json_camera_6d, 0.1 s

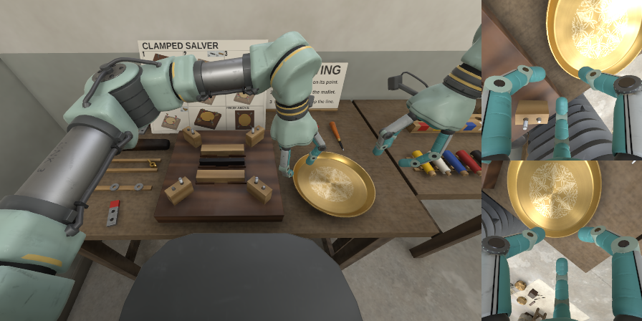R 337 -22 442, -24 66 71, 96 6 27, 49, tips 0 -33 147, 28 16 147, -28 17 147. L 135 3 487, 24 65 72, 97 -13 -21, 49, tips 0 33 147, 28 -16 146, -28 -16 146. Base. Head 0 49. Camera 1288, 0 -66 -75
{"right": {"position": [0.337, -0.022, 0.442], "rotation": [-0.137, -0.747, 0.650, 0.961, 0.059, 0.271], "gripper": 0.049, "thumb": [0.000, -0.033, 0.147], "index": [0.028, 0.016, 0.147], "middle": [-0.028, 0.017, 0.147]}, "left": {"position": [0.135, 0.003, 0.487], "rotation": [0.043, -0.748, 0.662, 0.970, -0.126, -0.206], "gripper": 0.049, "thumb": [0.000, 0.033, 0.147], "index": [0.028, -0.016, 0.146], "middle": [-0.028, -0.016, 0.146]}, "base": [0.000, 0.000, 0.000], "head": [0.000, 0.850]}

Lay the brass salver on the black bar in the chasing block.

{"right": {"position": [0.362, 0.009, 0.497], "rotation": [-0.024, -0.755, 0.656, 0.965, 0.153, 0.212], "gripper": 0.049, "thumb": [0.000, -0.033, 0.147], "index": [0.028, 0.016, 0.147], "middle": [-0.027, 0.017, 0.146]}, "left": {"position": [0.153, 0.021, 0.508], "rotation": [-0.009, -0.756, 0.654, 0.966, -0.176, -0.189], "gripper": 0.048, "thumb": [0.000, 0.033, 0.147], "index": [0.027, -0.016, 0.146], "middle": [-0.027, -0.016, 0.146]}, "base": [0.000, 0.000, 0.000], "head": [0.000, 0.850]}
